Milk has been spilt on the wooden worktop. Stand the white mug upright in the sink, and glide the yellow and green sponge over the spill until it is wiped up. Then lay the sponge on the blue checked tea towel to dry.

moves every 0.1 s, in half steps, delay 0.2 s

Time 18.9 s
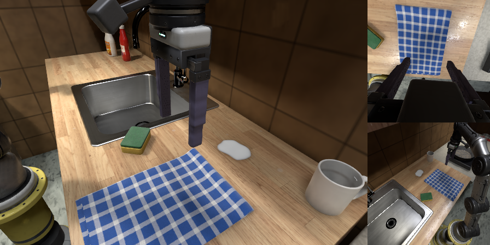C535 R496550311501600500552499415080e425496324

hold
R503500501
R510500502501502497497
R521502506502504495500
R530504507502506490500
R540508509503508488497
R546510509504510485494
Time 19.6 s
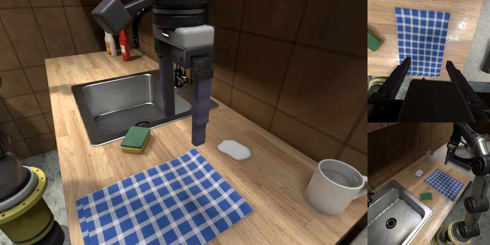C535 R499550311503600501551499414077e426496324

R554512511505512482500
R562512514506514479495
R570514515506516479500
R572518516506516477496
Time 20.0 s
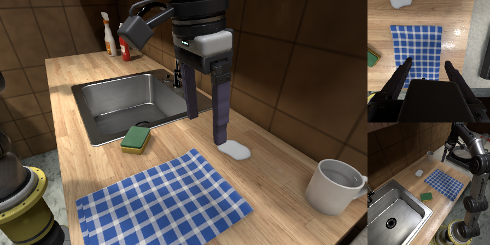C535 R509552313515599503544496410071e429498324

R575522517506516475500
R580522519506518475496
R585520519507518474500
R584522517507516474495
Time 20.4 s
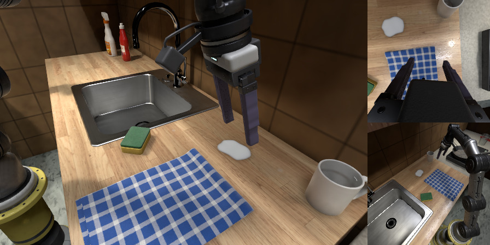C535 R525556317531595504531494405062e434501324

R581524516506516475500
R578524518506518475497
R572524516506516475500
R569526513506514477497
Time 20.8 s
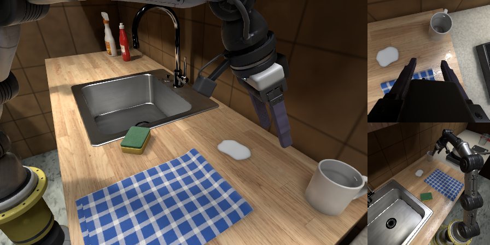C535 R543561321549587504517494402053e441506326

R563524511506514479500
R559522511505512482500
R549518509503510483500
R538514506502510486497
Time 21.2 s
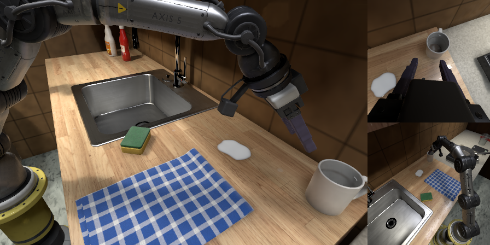C535 R558567324563578501505497400047e447511328

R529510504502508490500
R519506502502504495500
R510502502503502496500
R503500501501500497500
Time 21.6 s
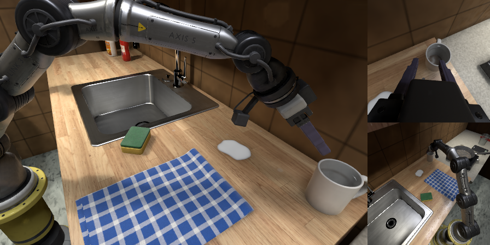C535 R567570326570571497497499400044e452516329

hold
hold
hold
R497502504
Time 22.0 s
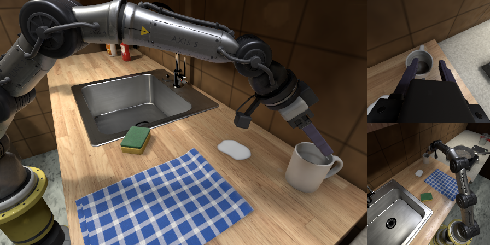C535 R568571326572570498497500400044e452516329

R495502509
R494502516
R492502520500498500500
R489502523
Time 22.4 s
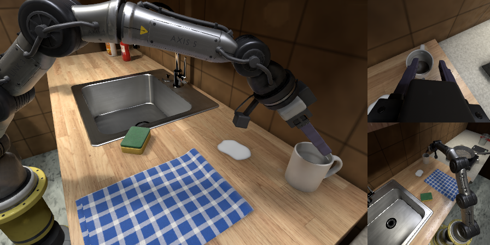C535 R568571327572570498497500400044e452516330

R491504527500498500500
R493508528
R495510527500498500500
R498512523500496500500
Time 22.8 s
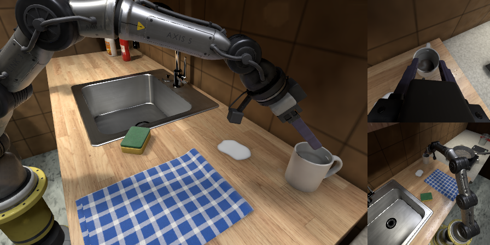C535 R566571332572570499498500400044e450514332

R502514521
R507518519500498500500
R511522517500496500500
R513526514
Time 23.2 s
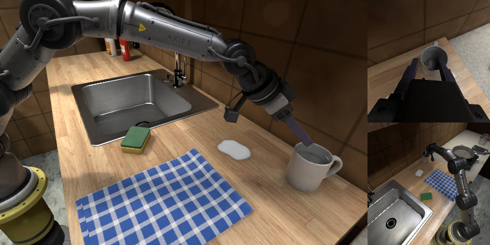C535 R565574337572570500500500400044e450515334

R516528510500498500500
R519528506500496500500
R520530504
R521530501500498500500
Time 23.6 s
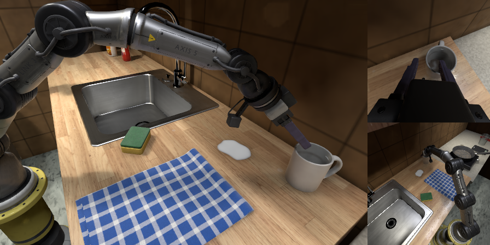C535 R568579341572570501502500400044e454518335

R521530503500498500500
R519526502500498500500
R514522502
R512516501
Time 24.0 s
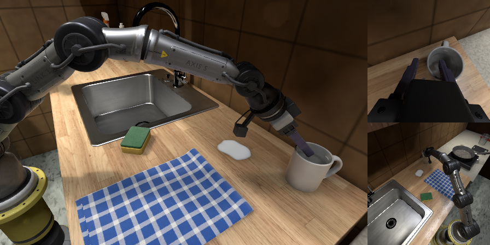C535 R573586341571570503504500400044e459524336

R507510501
R504504500
hold
R500500500500498500500
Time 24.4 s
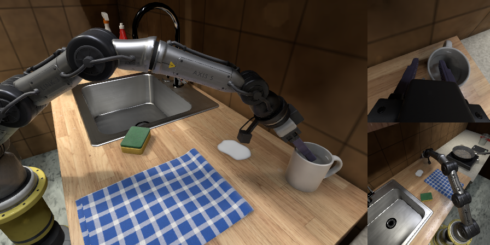C535 R575590342571570503505500400044e461528336

hold
hold
R500500500500500500492
hold
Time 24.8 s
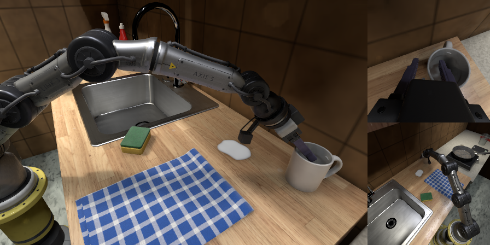C535 R576590342571570504506500400044e461528335

R500500500500500500492
hold
R500500500500500500492
hold
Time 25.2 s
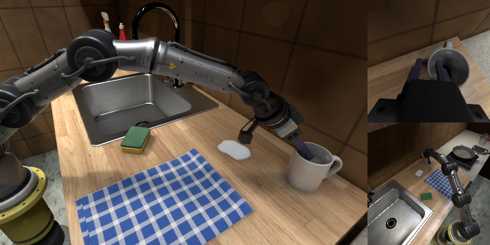C535 R576590342571570504506500400028e461528335

R500500500500500500492
hold
R500502500500500500494
hold
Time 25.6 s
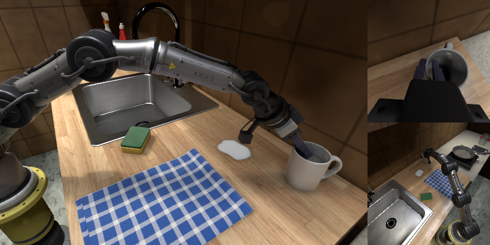C535 R576590342571570504506500400014e461528335

R499502503502502499494
hold
hold
hold
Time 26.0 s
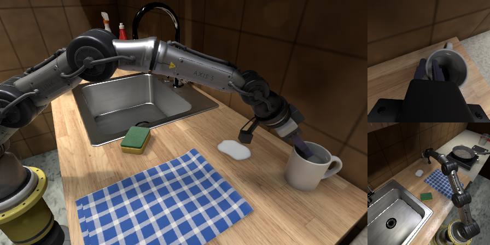C535 R576590341572570503505499400013e461528336

R500500500
R498494501
R498486501
R498474501
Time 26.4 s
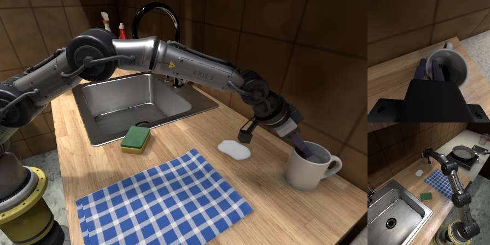C535 R576590342571570503505499400013e461528336

R497460499
R496456500
R487456506497498499500
R478456513497496499500
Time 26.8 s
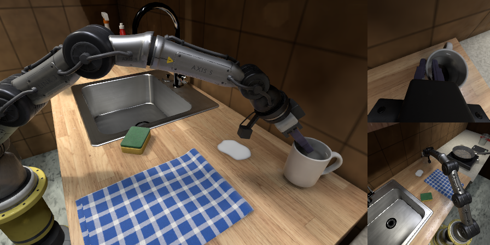C535 R575585342571570504505500400013e460526335

R467462523500496500500
R459472531500494500500
R453480541500494500500
R449488545500492500500
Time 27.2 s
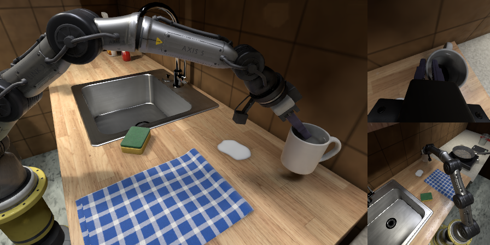C535 R570577345571570505507500400013e455520336

R447494546498492501500
R445494547498490501500
R444496550500490500500
R444498550500490500500
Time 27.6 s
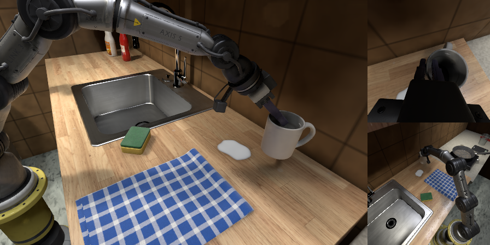C535 R559574354571570509513500401013e446511339

R444500550500490500500
R447500550500490500500
R445500551498488501500
R445498551498488501500
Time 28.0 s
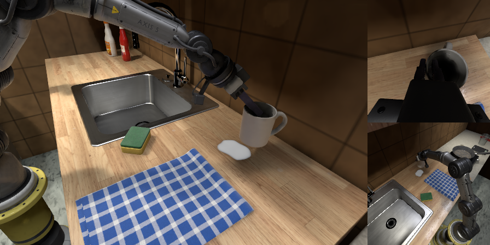C535 R547574365570570514520500402013e437504342

R445498551500488500500
R445498551500488500500
R444498550500488500500
R441498549500488500500
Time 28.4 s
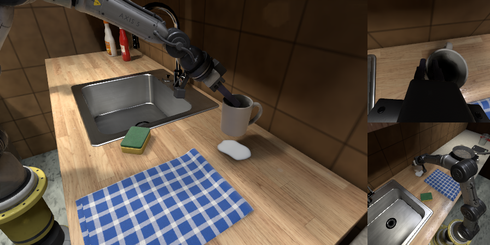C535 R535574376569570520529500404013e429500345

R440500549500486500500
R440498551500486500500
R443498552500486500500
R443500552498486501500
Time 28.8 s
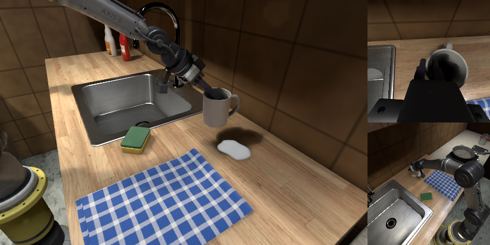C535 R522574387566570527538500407013e421497346

R442500550498486501500
R442500550500484500500
R440500551500484500500
R440500551500484500500
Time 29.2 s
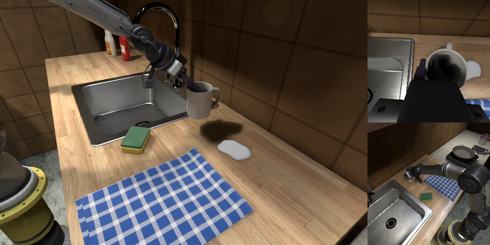C535 R509574399563570533547500412013e414495348

R442498550500484500500
R442500550500484500500
R442498550499484498500
R441500549500484500500
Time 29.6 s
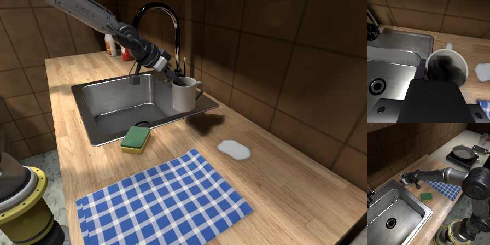C535 R496574410558570541557500418013e408493348

R440498549500484500500
R440500551500482500500
R440500551500482500500
R439502552500484500500
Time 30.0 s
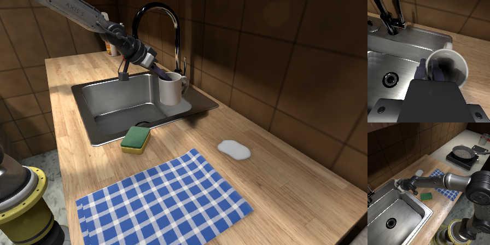C535 R483574421553570548567500426013e404492349

R441510549500484500500
R444522545500484500500e499498521
R454538538500486500500
R465552528499490498500
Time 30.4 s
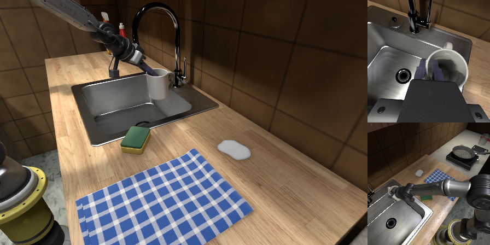C535 R470575432547570554576500435013e401492352

R477562520499492498500
R485570514500496500500
R493570508500498500500
R499566503
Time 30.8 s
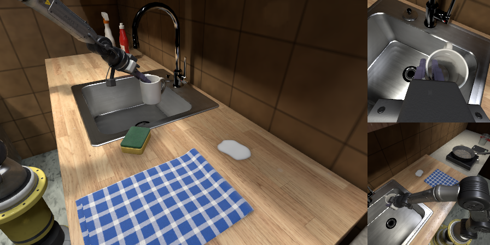C535 R462587439542570558581499441013e404494359

R501562502
R502560499
R501556497
R502550499
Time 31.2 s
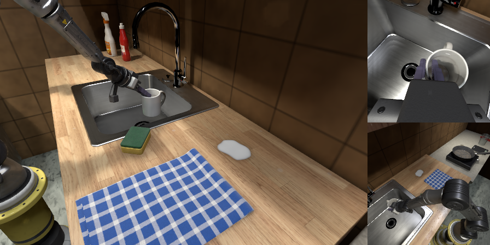C535 R461602440541570558582500442013e409500367

R502544499
R499538498
R499530498
R499524498
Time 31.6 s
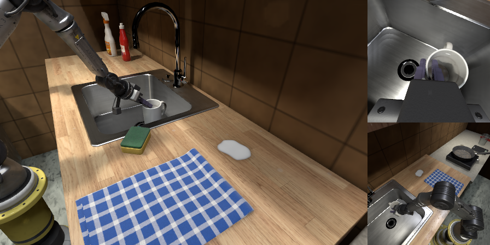C535 R461614440541570558582500442013e414507374

R500514500
R499508498
hold
hold
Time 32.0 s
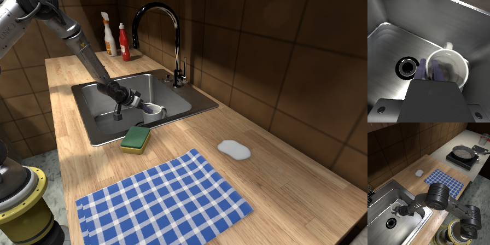C535 R461619440542570558582500442013e416510377

hold
R500502500
R500508500
R498516501
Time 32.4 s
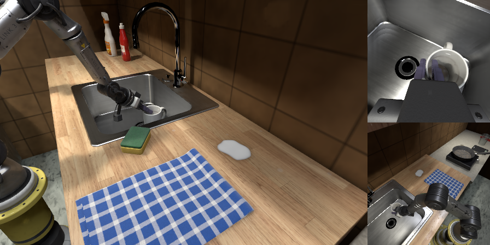C535 R461620440541570558582500442013e416510377

R497518499
R499520498
R502520499
R502520499
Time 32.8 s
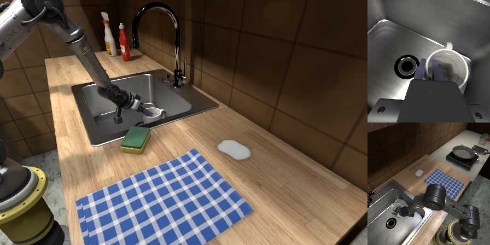C535 R460623440541570558582500442013e417512379

R500518500
R499520498
R499518498
R500514500
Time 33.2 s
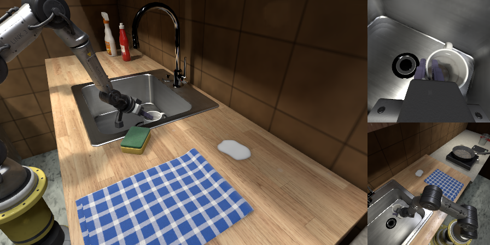C535 R461627440542570558582500442013e419516381

R500510500
R500510500
R500508500
hold
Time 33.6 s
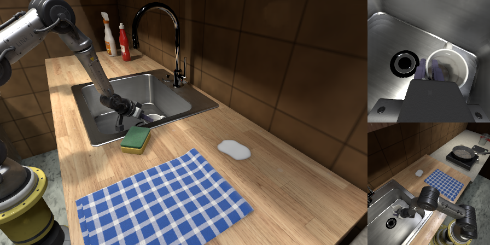C535 R461631440541570558582500442013e420518383

R499504498
hold
R500504500
hold
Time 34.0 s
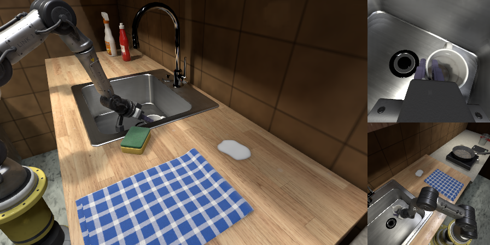C535 R461632440542570558581499442013e420519384

hold
R500506500503500501527
hold
hold
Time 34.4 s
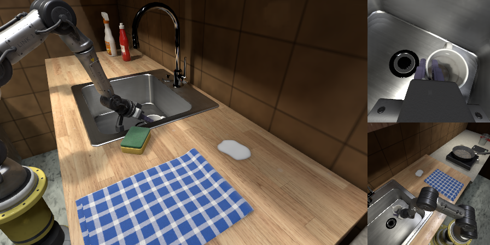C535 R461632440542570558581499442013e420519384

hold
hold
hold
R499498498
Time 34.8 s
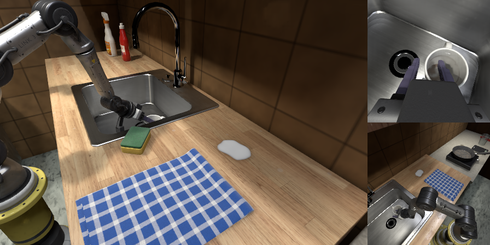C535 R461633440542570558581500442040e421520384

R497492499
R496484497
R495476494
R494470492
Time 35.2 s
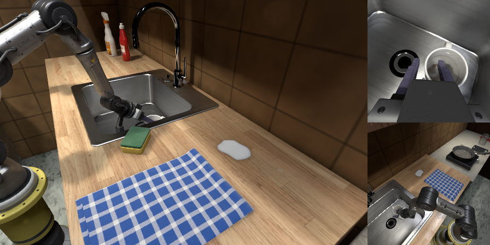C535 R460632440542570558581500442040e420519383

R494466492
R493464490
R493462490
R495468489
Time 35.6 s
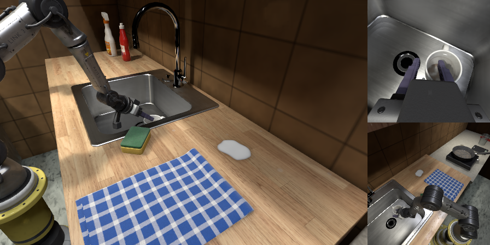C535 R459626438542570558581500442040e418514379

R496476493
R497486495
hold
hold
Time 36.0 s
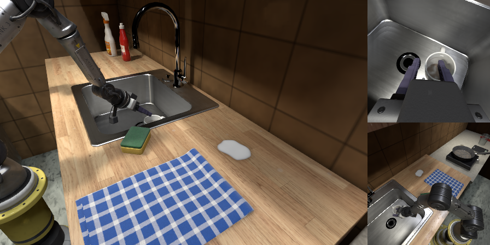C535 R458619436542570558581500442040e414509374

hold
R498494501498500501500
R496486497
R494474492496500502500
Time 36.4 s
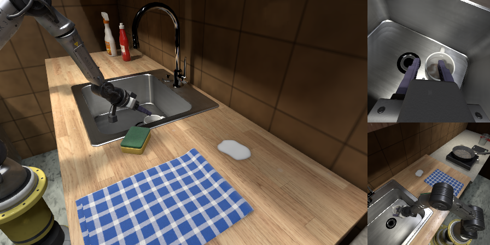C535 R458618436542570558581500442040e414508374

R494464487495500503505
R493456486494500505500
R491450482488500508508
R489446477484500512500
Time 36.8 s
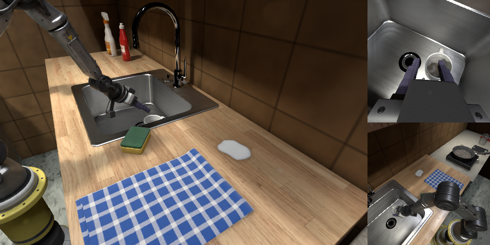C535 R457612434541572556581499442045e411504370

R490446471480502514509
R490450465478500515500
R488454461476498519509
R490458456474494519500
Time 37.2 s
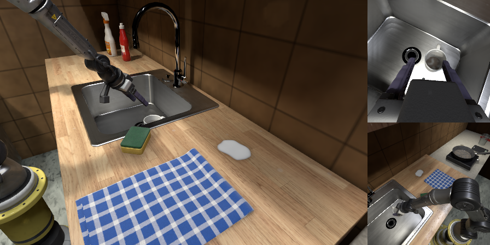C535 R455601429535581548581499441062e405496360

R494462452475490517507
R497468448478486513500
R499470443481482511500
R502474439486480507500
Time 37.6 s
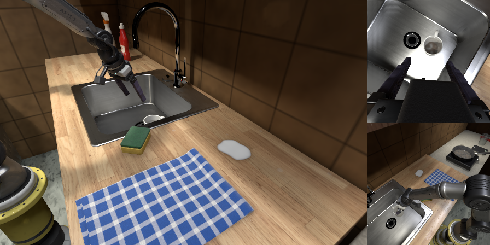C535 R452591420522592533584500445078e402492353

R505478433491480504500
R510484429495480503500
R513488427498478501500
R512492425500480500500
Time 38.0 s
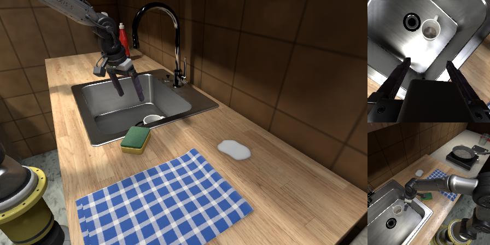C535 R453585406512596525591500458078e400490347

R512494425499482498500
R512498425497484499500
R513502427498486501500
R515506430500488500500
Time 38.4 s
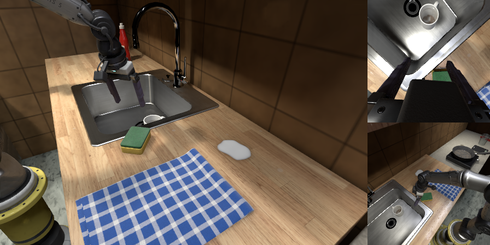C535 R456583390508596526596500473078e397488339

R515510435500490500500
R513512445497494499500
R512512456497496499500
R508514467
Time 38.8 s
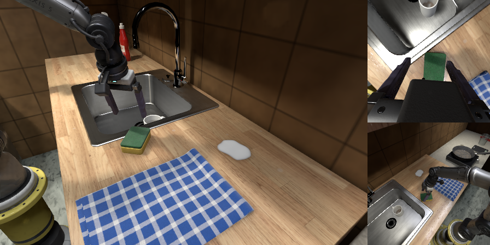C535 R459584374505596527598500482078e396488336

R506514475
R506512484
R503510492
R500508496
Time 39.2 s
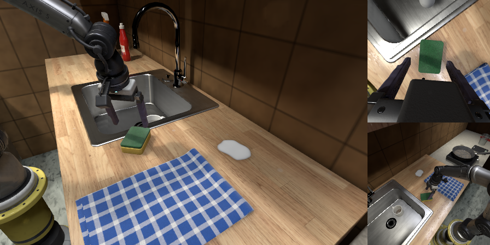C535 R461587366505596527599500484078e398489335

hold
R500502500
hold
hold
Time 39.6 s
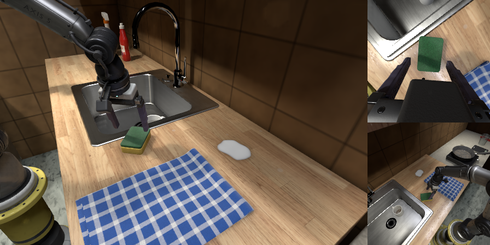C535 R461588365505596526599500484078e399489335

hold
R500504500
R501510502
R503520505
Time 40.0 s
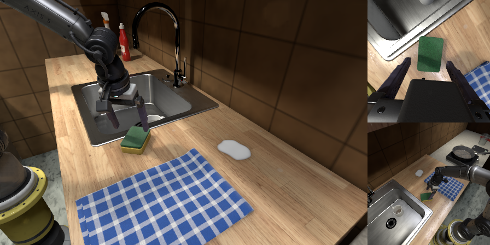C535 R461589365505596526599500484078e399489335

R502526508
R501532506
R501534506
R501532506
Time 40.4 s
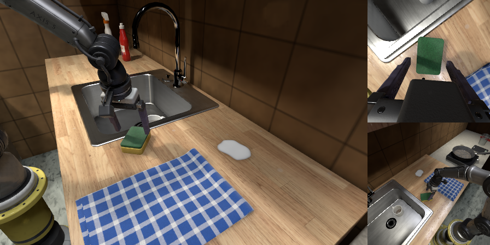C535 R462592366505596526599499484078e402490336

R501530506
R501524506
R501520506
R502514504
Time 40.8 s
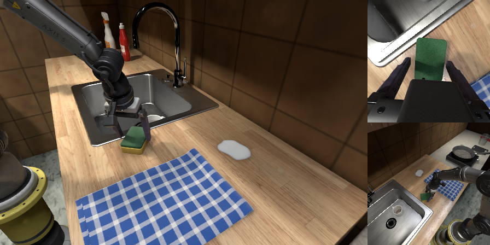C535 R462600367505596526599499484078e406491337

R501510502
hold
hold
R500500500500500500496
